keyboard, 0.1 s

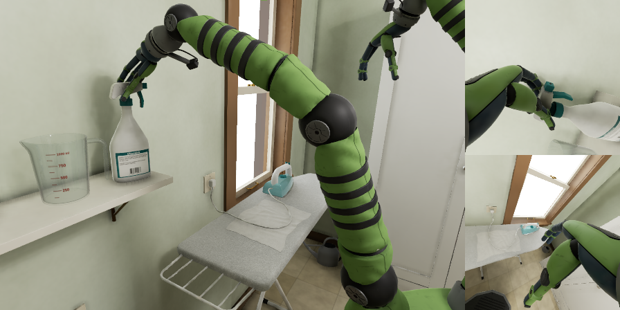R 441 -7 883, 0 100 0, -21 0 98, 118, tips 15 -28 141, 23 110 144, 6 110 144. L -287 42 762, -64 77 -3, 40 29 -87, 57, tips 15 -5 146, 23 -77 144, 6 -76 144. Camera 1487, 0 27 96, 100 -1 0

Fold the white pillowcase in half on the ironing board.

L> d4 r6 s2 x1
